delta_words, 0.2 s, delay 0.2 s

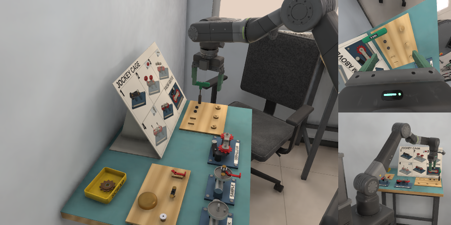R 154 496 1009, 1 100 -1, 84 -1 -55, 100. Base. Camera 635, 0 53 85, 100 -1 0

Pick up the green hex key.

R left 9 up 2 away 57 tipaway 1 ccw 19 B500500500
